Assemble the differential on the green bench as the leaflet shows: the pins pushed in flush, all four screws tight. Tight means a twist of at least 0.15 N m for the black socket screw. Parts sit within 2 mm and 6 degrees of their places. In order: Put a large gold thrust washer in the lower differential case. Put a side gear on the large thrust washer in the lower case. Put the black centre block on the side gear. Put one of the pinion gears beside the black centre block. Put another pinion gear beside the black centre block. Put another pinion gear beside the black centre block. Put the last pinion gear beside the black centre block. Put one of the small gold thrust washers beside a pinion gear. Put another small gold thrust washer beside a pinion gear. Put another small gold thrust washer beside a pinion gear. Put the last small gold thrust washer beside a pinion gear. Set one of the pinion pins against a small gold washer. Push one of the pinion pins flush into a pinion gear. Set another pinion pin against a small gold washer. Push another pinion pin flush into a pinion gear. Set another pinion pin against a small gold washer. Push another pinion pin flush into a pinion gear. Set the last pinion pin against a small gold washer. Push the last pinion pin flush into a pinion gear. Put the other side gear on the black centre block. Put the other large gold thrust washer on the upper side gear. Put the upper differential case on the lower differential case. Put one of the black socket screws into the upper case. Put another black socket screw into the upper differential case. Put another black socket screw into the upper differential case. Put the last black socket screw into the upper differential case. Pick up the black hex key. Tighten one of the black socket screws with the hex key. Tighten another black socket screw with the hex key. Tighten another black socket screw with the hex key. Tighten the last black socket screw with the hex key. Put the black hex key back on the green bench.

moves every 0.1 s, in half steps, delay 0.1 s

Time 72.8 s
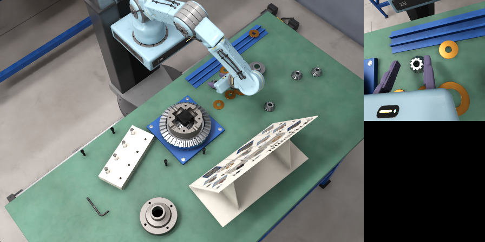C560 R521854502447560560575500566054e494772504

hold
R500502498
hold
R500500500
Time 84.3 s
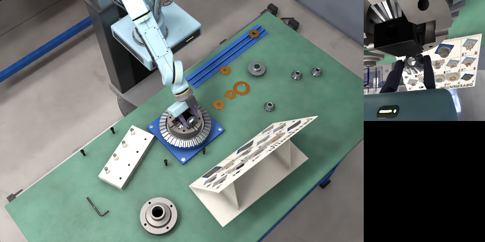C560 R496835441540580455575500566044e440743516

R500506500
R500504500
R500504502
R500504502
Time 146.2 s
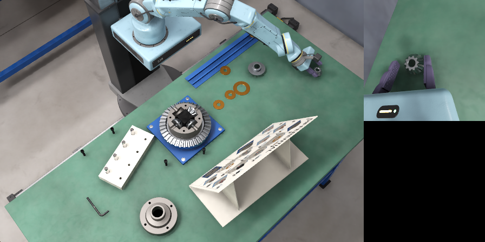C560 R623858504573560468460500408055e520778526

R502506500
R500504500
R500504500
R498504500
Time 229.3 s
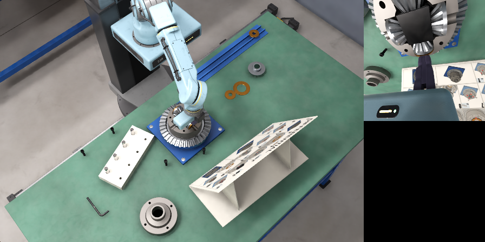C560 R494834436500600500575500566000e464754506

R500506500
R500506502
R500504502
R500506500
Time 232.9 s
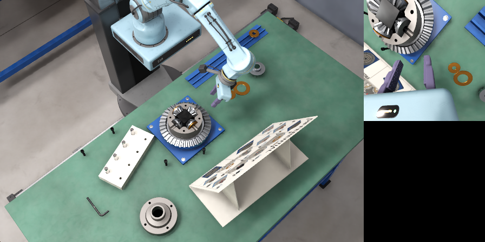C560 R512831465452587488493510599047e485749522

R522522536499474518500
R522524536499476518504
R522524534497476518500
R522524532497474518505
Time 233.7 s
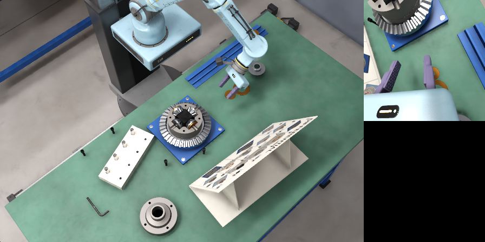C560 R522841481439569461451506587052e501752532

R520526533497476516500e529516514
R518532531497478516505
R513540521499484512500
R507546511500490506500
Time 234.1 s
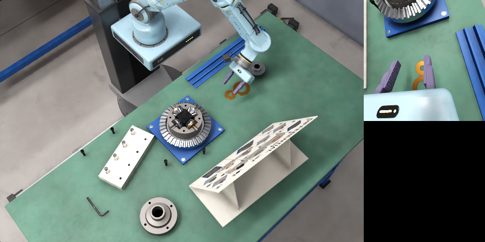C560 R526847488439561449436501577057e508757535

R502544502
R500538500
R500528498
R500518500
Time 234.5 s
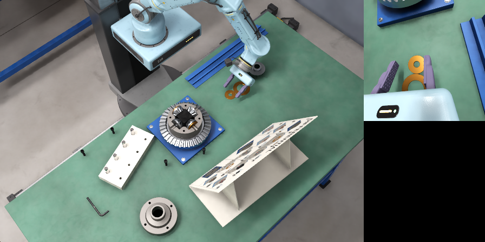C560 R527856488440560447434500575057e511761533

R502510502500500500503
hold
R500500500500500500496
hold
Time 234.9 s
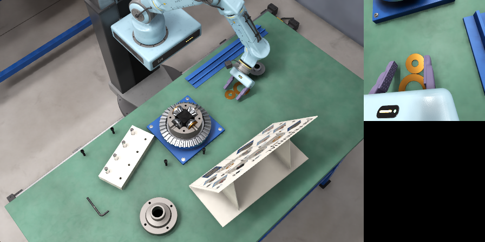C560 R527858488440560447434500575060e512762533

hold
hold
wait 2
R500502500
R500504500
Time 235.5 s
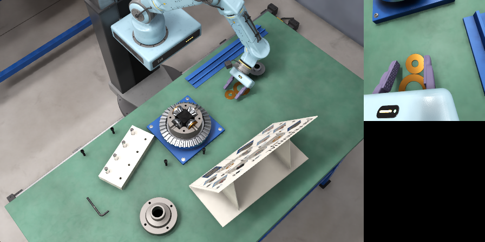C560 R527858488440560447434500575055e512762532

R500508502
R502508502
R502508502
hold
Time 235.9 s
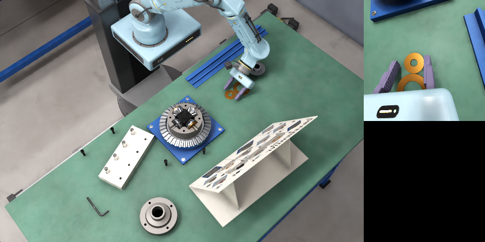C560 R527860489440560447434500575055e513764532

R500504500
R500504500
hold
R500502502
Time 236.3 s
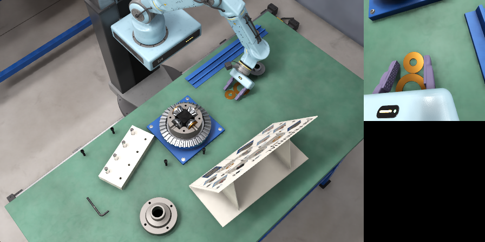C560 R527861489440560447434500575055e513764532

R498504502
R500500500
hold
hold
hold
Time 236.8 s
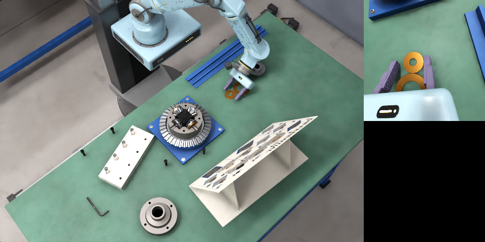C560 R527861489440560447434500575055e513764532

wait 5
R500502498
R498502498500500500495
R498502498
R498502498502500500493
R498502498502500500494
R498502500500502500494
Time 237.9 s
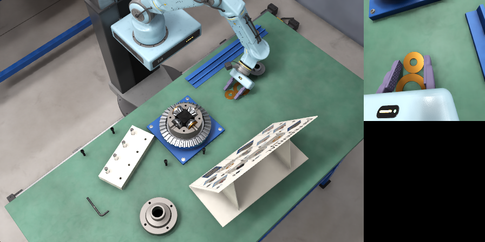C560 R527861488440560447434500575046e513764532

R498502500500502502492
hold
hold
R500502500500500500504
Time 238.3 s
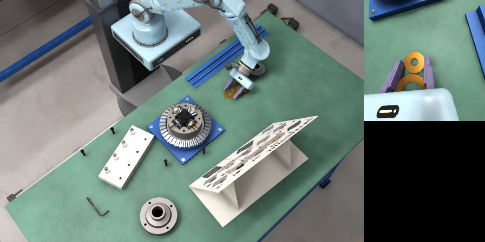C560 R527861488439559447434500575045e513764532

hold
hold
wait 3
R500494500
R500488502
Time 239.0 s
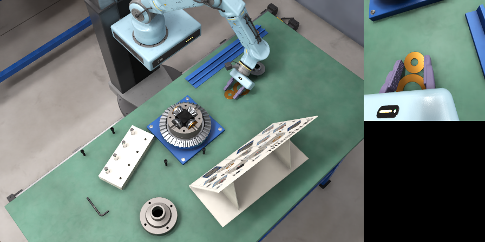C560 R527861488439559447434500575045e513764532

R500480502
R500474500502500498500
R498468496504500496500
R494464494504500494500
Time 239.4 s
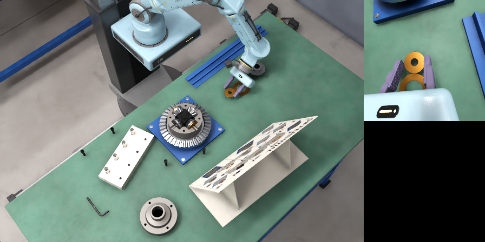C560 R527857489440560447434500575045e511761533

R491466489509500489500
R485470487515500485500
R481468485517500481500
R483466487517500479500
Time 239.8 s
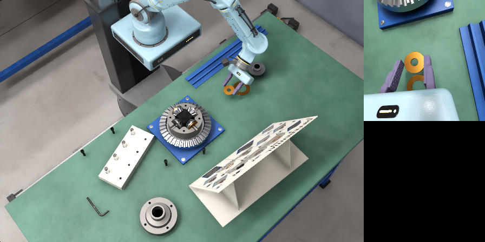C560 R524849486446570453434499575045e500752532

R483468487517500479500
R481470485517500481500
R481470485517500481500
R481468487517500479500
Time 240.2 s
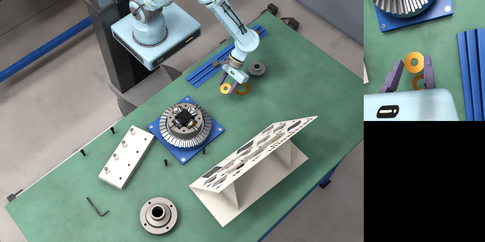C560 R520842483458583463434499575045e487744531

R481466485517500479500
R481468485517502481500
R481470483517502481500
R479470485517500481500
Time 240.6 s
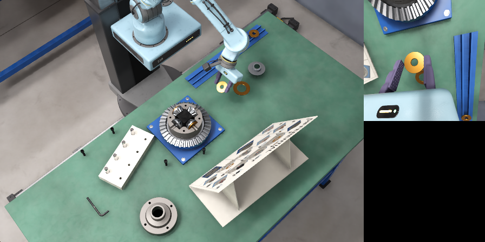C560 R516834480471592475434500575045e475740530

R479472483517500479500
R477474480517500479500
R474478476519500481500
R472480474519500481500
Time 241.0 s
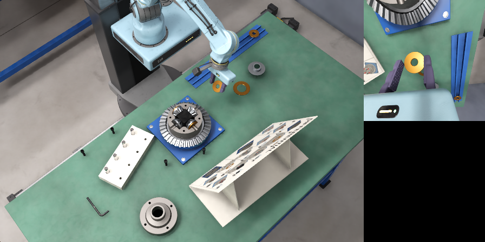C560 R511828476486598488434500575045e465737529

R468484470517500479500
R466488468517500479500
R466490468517500481500
R468492470517500481500
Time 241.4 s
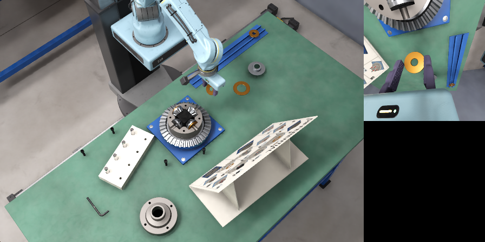C560 R505825470499600500433500575045e458738525

R466490472517502479500
R466490472517502479500
R468490472517500481500
R470492472517500481500
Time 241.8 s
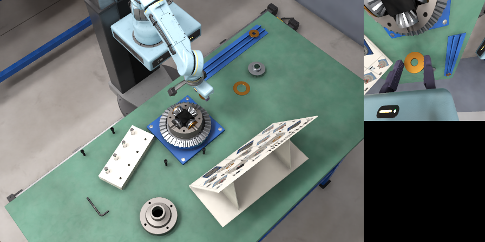C560 R497823463517598514434500575045e447742518

R474504476517500481500
R477518480517500483500
R487530489513500489500
R494536496507500492500e478524472
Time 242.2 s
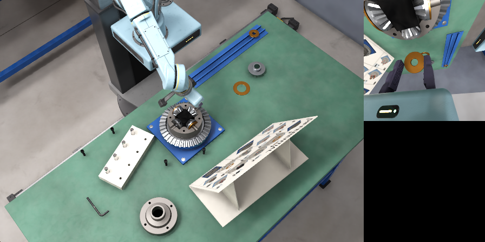C560 R492824458528593525434500575045e441746512

R498532498504500494500
R498528498504500496500
R500520500502500496500
R500514500
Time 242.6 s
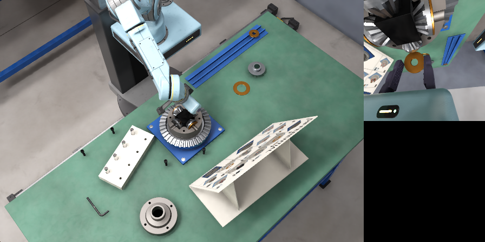C560 R491832457532590530433499575045e437752506

hold
hold
hold
hold
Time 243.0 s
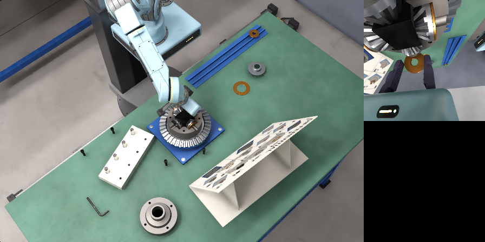C560 R491833457533590530434500575045e437752506

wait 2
R500500498
R498502498
R498502498
R498502498
R498502498
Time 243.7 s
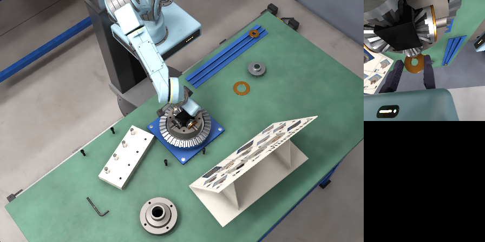C560 R491833457533590530434500575045e437752506

R498504498
R496504498
R496502498502500500500
R496504498502500498500
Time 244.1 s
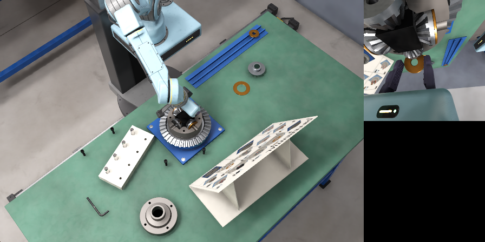C560 R490834456533589530433499575045e437753505

R498506498
R498506500
hold
R498504500502500498500
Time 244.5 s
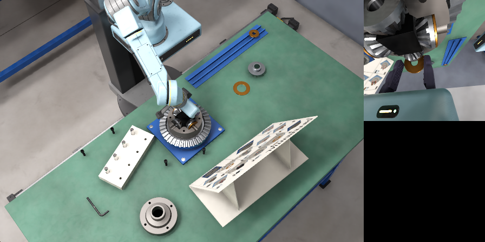C560 R490835456534589531433500575045e436754504

hold
R500500500500500500500
hold
R500500500
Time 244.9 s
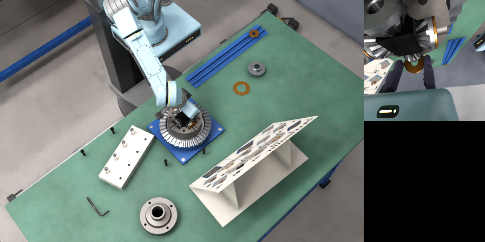C560 R490835456535588531433500575045e436754504

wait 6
R500502498
R498502498
hold
hold
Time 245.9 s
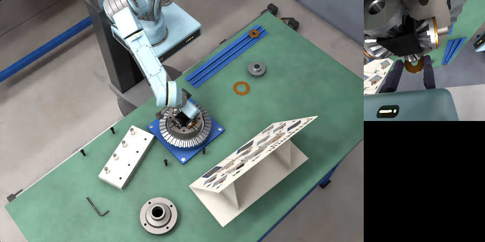C560 R490835456535588531433500574045e436754504

hold
R498500498
hold
R498502500
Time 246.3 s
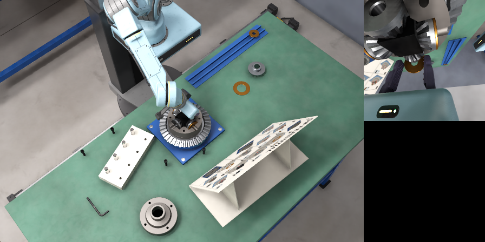C560 R489835456535588531433500574045e436754504

hold
R498500500
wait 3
R500502498
hold
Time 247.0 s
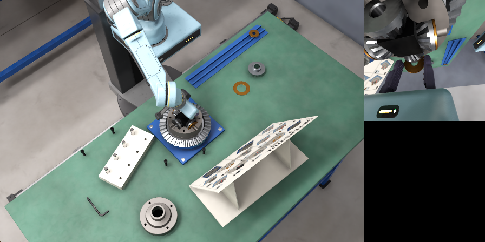C560 R489835456535588531433500574045e436754504

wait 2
R500500500
hold
R500502500
hold
R500504502
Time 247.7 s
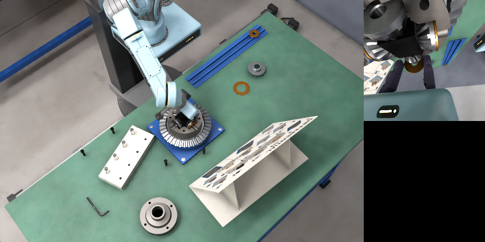C560 R489836456535588531433500575045e436754503

hold
R502502500
R502502500
hold
R502502502
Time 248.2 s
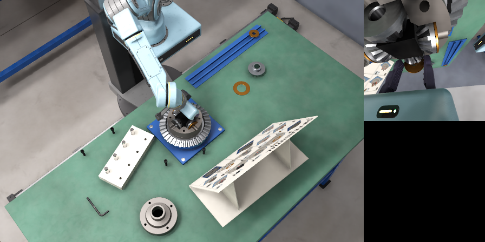C560 R489837456535589531433500575045e436755503

R502504502
hold
hold
hold
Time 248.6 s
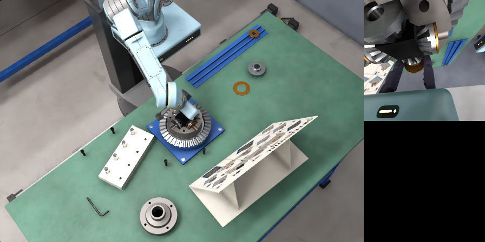C560 R490837456535589531433500575045e436755503

hold
hold
R500502500
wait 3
R500502500
hold
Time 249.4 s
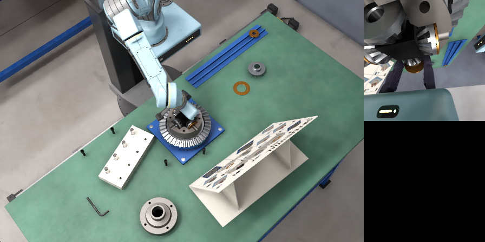C560 R490837456535588531433500575045e436755503

R500502500
R500502500
R500504500
hold
hold
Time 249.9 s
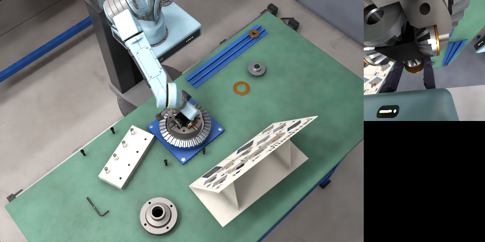C560 R490838456535588531433500575045e436755503

R500500500500500500514
R500500500500500500505
R500498500500500500505
hold
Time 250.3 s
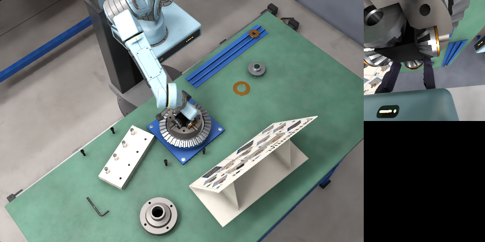C560 R490838456535588531433500575051e436755503

hold
hold
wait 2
R500494500
R500486502
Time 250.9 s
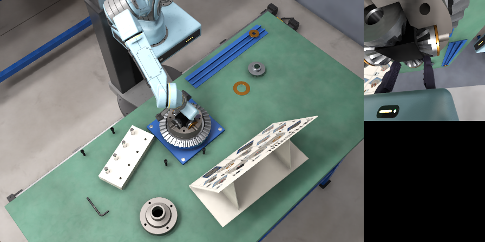C560 R490838456535588531433500575052e436755503

R500476502
R500470500498500504497
R502476498489500511500
R504486496483502517497
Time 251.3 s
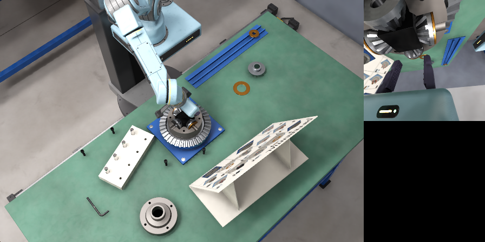C560 R490832456531591528433500575049e437751506

R504492494480500523500
R504496494480500523497
R506496494478500523500
R504496494478500523500
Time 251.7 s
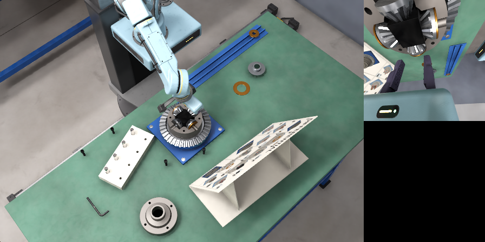C560 R491831455515598513434500575043e445746512

R504498494483500521500
R502496494485500515497
R500496496487500511500
R500498500491500509500
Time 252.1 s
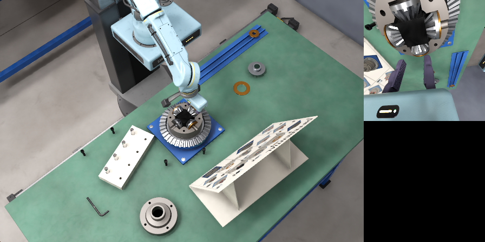C560 R491830454504600503434501575040e450744515

hold
R500500500
hold
hold
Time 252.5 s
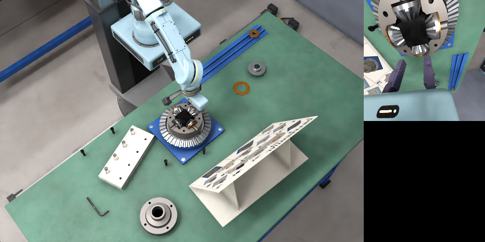C560 R491830454501600500434500575040e452743516

hold
R504496502500504500500
R506490506500508500505
R509486513500512500500
R511484515500516500500
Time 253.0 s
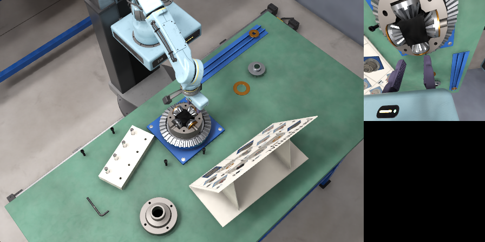C560 R492828455501600500437500578045e452742517

R517478517500518500500
R519474521500522502500
R520476525500526502500
R522480528500528502500
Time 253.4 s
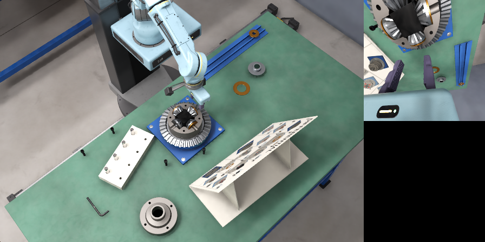C560 R496824459500600500450500587045e455739522

R522488530502530504504
R524492532502530504500
R524498532502530504500
R522500534502530506500
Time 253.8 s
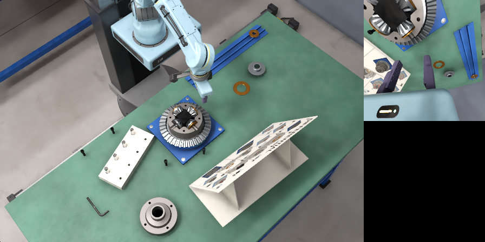C560 R500821465498600501468499595049e458738526

R522500532502528506500
R522500534502530506500
R522502534502530506500
R524502534502530506500
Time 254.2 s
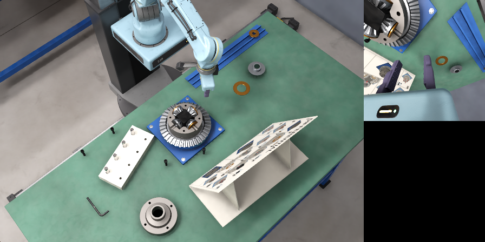C560 R505821473493600503495496600049e463736530

R524502534502530506500
R522502536502530506500
R523500538502528506500
R523498538502528506505
